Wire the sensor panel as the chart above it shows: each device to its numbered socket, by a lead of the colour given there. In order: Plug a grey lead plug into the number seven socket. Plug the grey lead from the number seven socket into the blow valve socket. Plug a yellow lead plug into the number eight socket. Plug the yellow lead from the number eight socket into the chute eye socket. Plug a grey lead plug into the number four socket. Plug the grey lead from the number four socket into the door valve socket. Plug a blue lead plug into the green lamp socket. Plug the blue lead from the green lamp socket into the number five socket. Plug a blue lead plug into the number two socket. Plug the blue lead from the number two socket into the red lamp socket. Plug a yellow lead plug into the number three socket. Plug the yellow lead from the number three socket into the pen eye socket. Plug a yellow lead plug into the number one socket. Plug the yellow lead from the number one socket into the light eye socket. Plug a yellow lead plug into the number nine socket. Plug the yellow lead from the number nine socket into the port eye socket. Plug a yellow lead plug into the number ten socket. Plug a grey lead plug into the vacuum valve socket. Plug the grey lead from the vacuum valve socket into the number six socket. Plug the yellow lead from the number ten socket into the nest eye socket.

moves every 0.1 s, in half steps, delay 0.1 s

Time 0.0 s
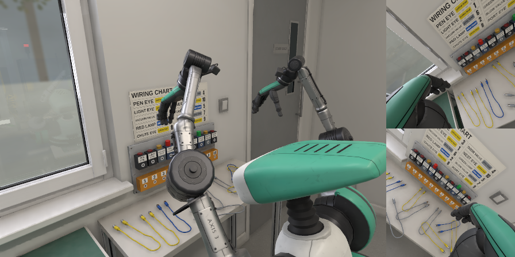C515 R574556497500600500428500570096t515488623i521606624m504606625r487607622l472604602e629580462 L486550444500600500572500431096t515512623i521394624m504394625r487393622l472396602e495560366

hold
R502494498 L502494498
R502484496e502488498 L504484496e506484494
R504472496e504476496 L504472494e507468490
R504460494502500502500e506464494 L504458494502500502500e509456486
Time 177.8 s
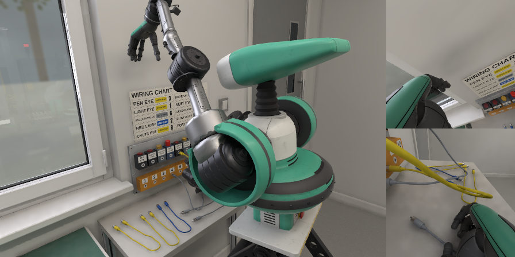C515 R506666532483586548594501533015t517526606i517568608m506543574r490540566l478539560e548573524 L454496495497600502579503439096t515512623i521394624m504394625r487393622l472396602e496506421

R489496525502490500500
R488498527502492500500
R489498525502492502500
R489498523502492502500
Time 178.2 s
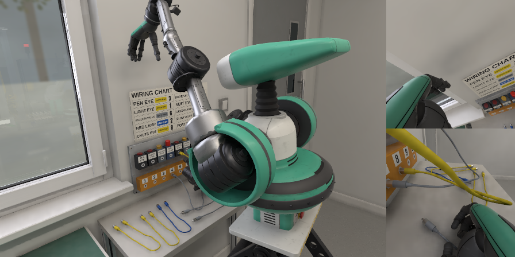C515 R503665537479585548592500539015t517526606i517568608m506543574r490540566l478539560e549572524 L454496495497600502579503439096t515512623i521394624m504394625r487393622l472396602e496506421

R491498522502494500500
R493498518502494500500
R493498514
R496498508500498500500
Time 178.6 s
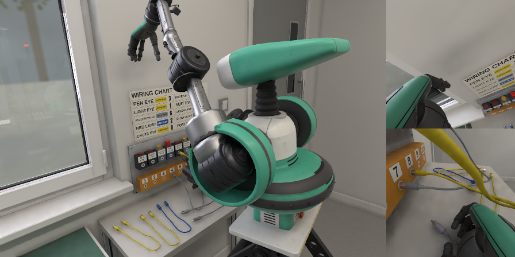C515 R501665542476584548590500544015t517526606i517568608m506543574r490540566l478539560e549571525 L454496495497600502579503439096t515512623i521394624m504394625r487393622l472396602e496506421

hold
hold
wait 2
R502502500500502500500
R502504500500504500500
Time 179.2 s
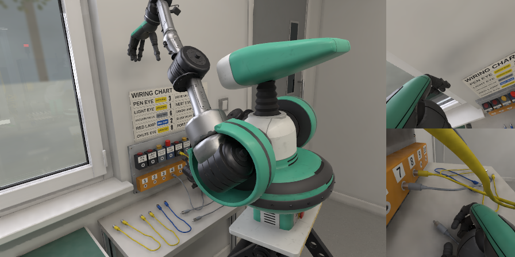C515 R501665542476585548590500544015t517526606i517568608m506543574r490540566l478539560e549571525 L454496495497600502579503439096t515512623i521394624m504394625r487393622l472396602e496506421

R502504498500504500500
R502504498500506500500
R502504500502508500500
R502506502502508500500
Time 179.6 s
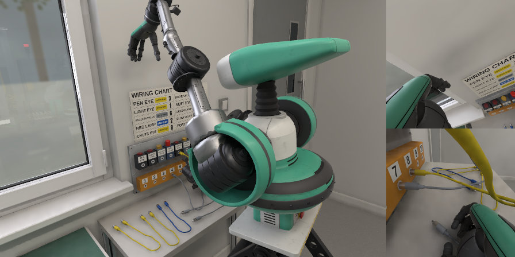C515 R501666542478585549592500540015t517526606i517568608m506543574r490540566l478539560e549572524 L454496495497600502579503439096t515512623i521394624m504394625r487393622l472396602e496506421

R502506502500508502500
R502504502500510502500
R504504504502512500500
R504506504502510500500
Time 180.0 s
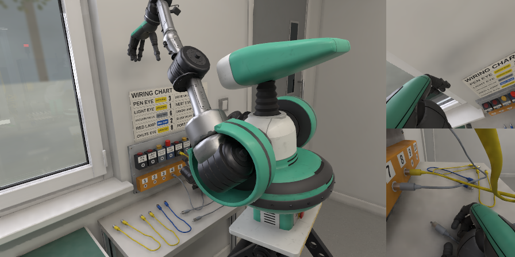C515 R502667543481584551594501534015t517526606i517568608m506543574r490540566l478539560e548574523 L454496495497600502579503439096t515512623i521394624m504394625r487393622l472396602e496506421

R502504506500506500500
R502502506500504500500
R502500508
R499500510
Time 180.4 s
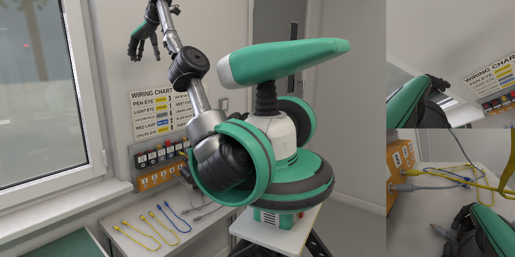C515 R502668544484584552596500529015t517526606i517568608m506543574r490540566l478539560e547575523 L454496495497600502579503439096t515512623i521394624m504394625r487393622l472396602e496506421

R499500512
R499500512
R499500512
R499500510
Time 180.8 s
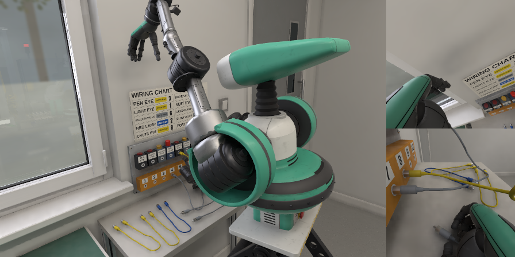C515 R502668547484584552596500529015t517526606i517568608m506543574r490540566l478539560e547575523 L454496495497600502579503439096t515512623i521394624m504394625r487393622l472396602e496506421

R500502508
R500502506
R500504502
R500504500
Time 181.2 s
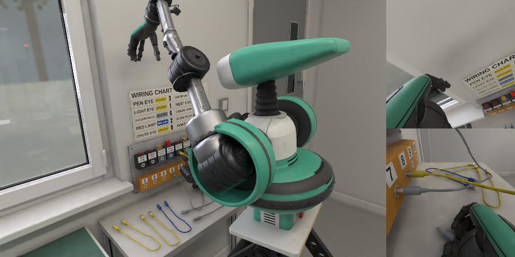C515 R502668549484584552596500529015t517526606i517568608m506543574r490540566l478539560e547576523 L454496495497600502579503439096t515512623i521394624m504394625r487393622l472396602e496506421

R500506500
R500506500
R500498500
hold
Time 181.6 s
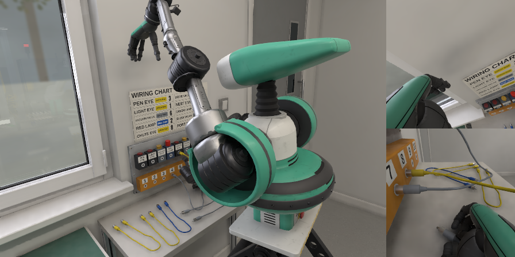C515 R502669549484584553596500529015t518526606i517568608m506543574r490540566l478539560e547576522 L455496495497600502579503439096t515512623i521394624m504394625r487393622l472396602e496506421

hold
hold
hold
hold
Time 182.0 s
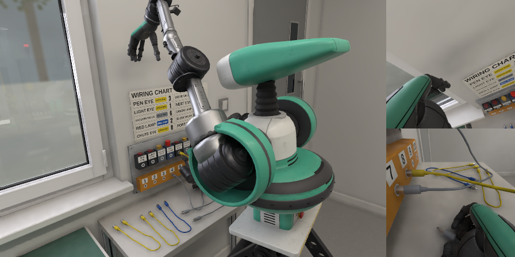C515 R502669549484584552596500529015t518526606i517568608m506543574r490540566l478539560e547576522 L454496495497600502579503439096t515512623i521394624m504394625r487393622l472396602e496506421

R500500500t500502500i500498500
Rt500505500i501495500
Ri501495500
Ri501495500
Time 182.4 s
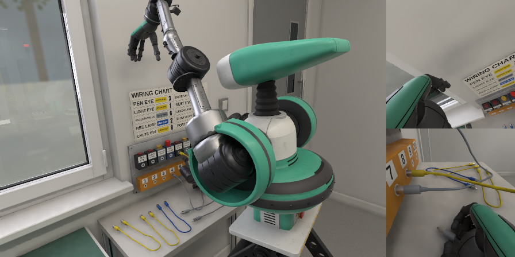C515 R502669549484584552596500529011t518528606i518565608m506543574r490540566l478539560e547576522 L454496495497600502579503439096t515512623i521394624m504394625r487393622l472396602e496506421

Ri500495500
Rt500501500i500495500
Rt500502500i500495500
Rt500503500i501495500
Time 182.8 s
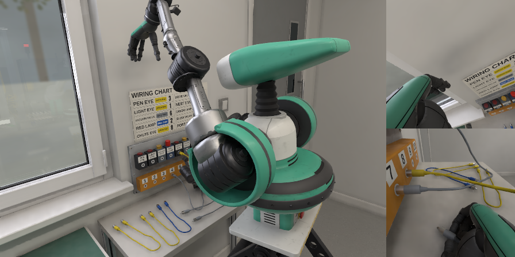C515 R502669549484584552596500529006t518531606i518560608m506543574r490540566l478539560e547576522 L454496495497600502579503439096t515512623i521394624m504394625r487393622l472396602e496506421

Rt500499500i500499499
Rt500502499i500497498m500500499r500500499l501500499
Rt501504498i501496497m500500497r500500497l501500497
Rt501506497i501495497
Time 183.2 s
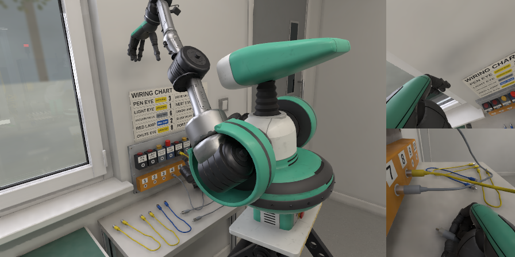C515 R502669549484584552596500529004t517532606i518558608m506543574r490540565l479539559e547576522 L454496495497600502579503439096t515512623i521394624m504394625r487393622l472396602e496506421

Rt500506498i501493497m500500497r500500497l501500497
Rt500504498i501494497m500500497r500500497l501500497
Rt500502500i501496499m500500497
Rm500500497r500500497l500500498
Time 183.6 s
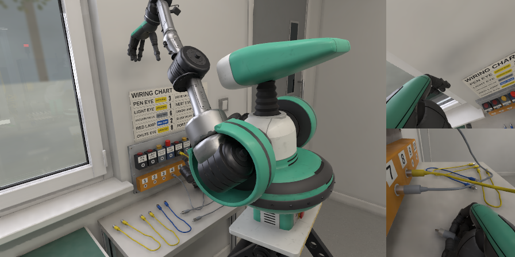C515 R502669549484584552596500529002t517534606i518558608m506544570r490540561l480539555e547576522 L454496495497600502579503439096t515512623i521394624m504394625r487393622l472396602e496506421

Rm500500497r500501498l500501499
hold
Rt500503498i500495497r500502500l500501500
R504498496t501505497i501493496m500501499r500501499l500501499
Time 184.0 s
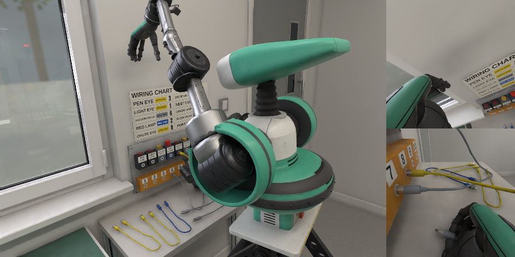C515 R502669549484584552596500529002t518534606i519558608m507544566r490541559l479540554e547576522 L454496495497600502579503439096t515512623i521394624m504394625r487393622l472396602e496506421

R506498492t501507497i502492496m500501498r500501498
R509496488500498500500i502491496l500501498
R511496485m500501498r499501498
R507494480500496500500l500501498
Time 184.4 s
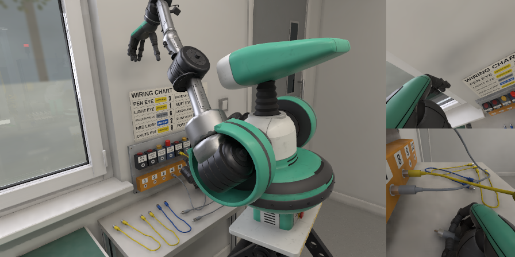C515 R503669547483584552595500530002t518534606i519557609m507545565r490542558l479541552e548575523 L454496495497600502579503439096t515512623i521394624m504394625r487393622l472396602e496506421

R501494474498494500500
R492494465498492500500
R486496457498490500500
R489494453498490500500
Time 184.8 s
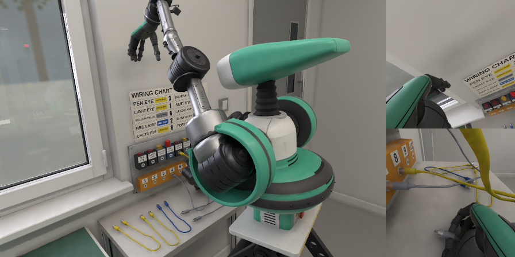C515 R503668540481584550594501535002t518534606i519557609m507545564r490543557l478542551e548574523 L454496495497600502579503439096t515512623i521394624m504394625r487393622l472396602e496506421

R493492454498490500500
R495490454498488502500
R497488452498488504500t501508497i501491495m500500499r500501499
R499484454498488504500
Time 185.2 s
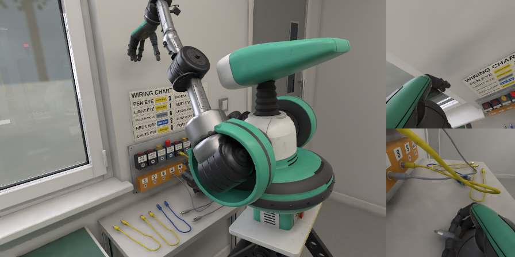C515 R501666530476585547590502543002t517534606i519557609m507545564r490543557l478542551e547574523 L454496495497600502579503439096t515512623i521394624m504394625r487393622l472396602e496506421

R498480458500486504500
R500478468500486504500
R501478476498488504500
R499474484498492502500
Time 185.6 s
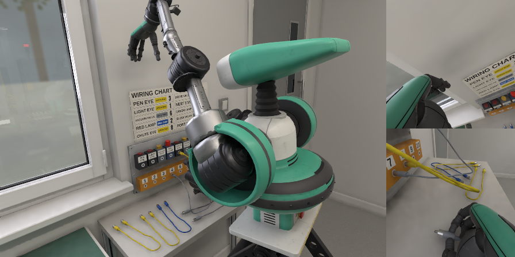C515 R501662522469584544586505551002t517534606i519557609m507545563r490543556l478542551e547571523 L454496495497600502579503439096t515512623i521394624m504394625r487393622l472396602e496506421

R499470490498494502500
R500464492498494504500
R500460494498494504500
R500456496498494502500
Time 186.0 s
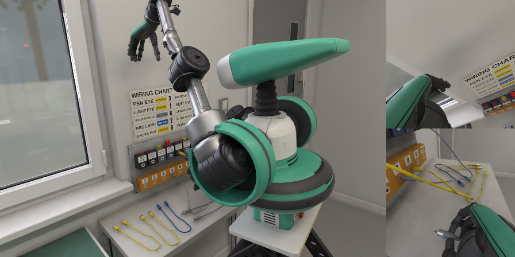C515 R500655519464584541583508556002t517534606i519557609m507545563r490543556l478542551e549567525 L454496495497600502579503439096t515512623i521394624m504394625r487393622l472396602e496506421

R500454498498494502500
R502452498498494504500
R502452498498494504500
R500452498498496502500
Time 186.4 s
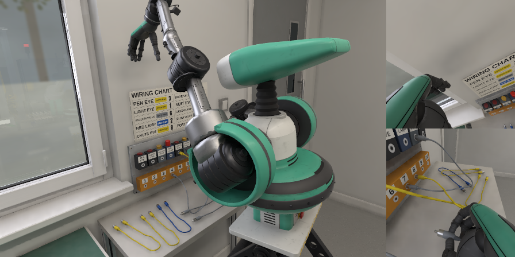C515 R500645519460584537580511559002t517534606i519557609m507545563r490543556l478542551e554561528 L454496495497600502579503439096t515512623i521394624m504394625r487393622l472396602e496506421

R500454500498496502500
R500452502498496502500
R500450504498496502500
R500448506500496502500e522468505
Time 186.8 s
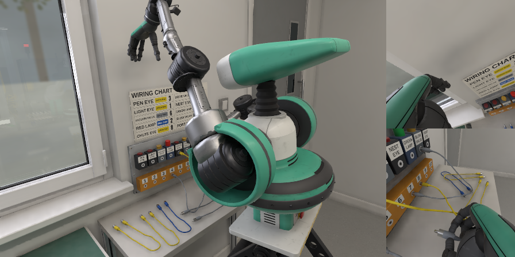C515 R500634519458584534578513562002t517534606i519557609m507545563r490543556l478542551e558556530 L454496495497600502579503439096t515512623i521394624m504394625r487393622l472396602e496506421

R498448508500496502500e522468503
R497448512498498502500
R495450514498498502500
R495456516498496502500
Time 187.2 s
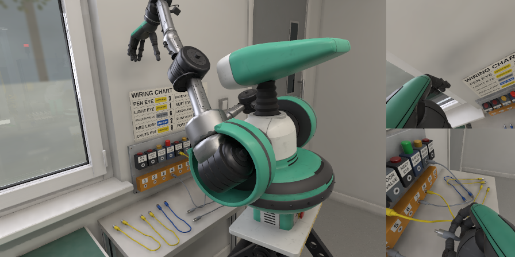C515 R500623521456584532576516563002t517534606i519557609m507545563r490543556l478542551e564549531 L454496495497600502579503439096t515512623i521394624m504394625r487393622l472396602e496506421

R495462516
R495468518500496502500
R495476520500496502500
R495484524
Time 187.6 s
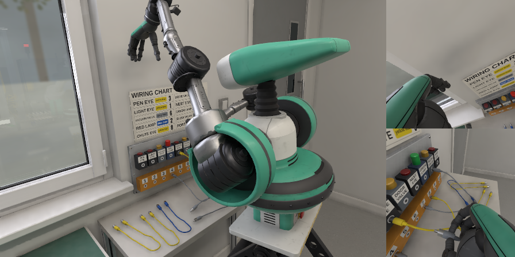C515 R499616524454583530574517566002t517534606i519557609m507545563r490543556l478542551e569546532 L454496495497600502579503439096t515512623i521394624m504394625r487393622l472396602e496506421

R492488528500496500500
R494492538500496498500
R495494546500496498500
R495496550500496498500
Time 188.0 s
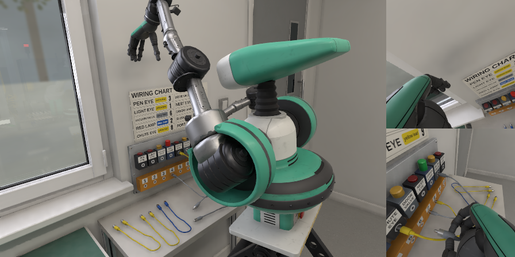C515 R497613531454584529572517567002t517534606i519557609m507545563r490543556l478542551e573545532 L454496495497600502579503439096t515512623i521394624m504394625r487393622l472396602e496506421

R493496550500496498500
R493496548500494498500
R496498544500496496500
R494504534
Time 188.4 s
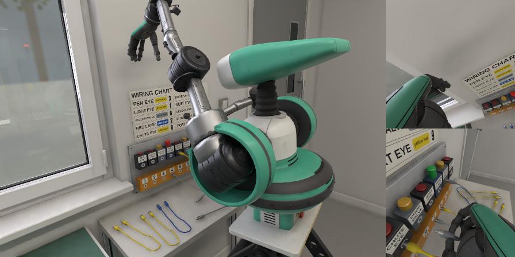C515 R496613542454585527570516570002t517534606i519557609m507545563r490543556l478542551e577545533 L454496495497600502579503439096t515512623i521394624m504394625r487393622l472396602e496506421

R493512524498500498500
R493522516496502496500
R495526512496504496500
R493522512e484500499
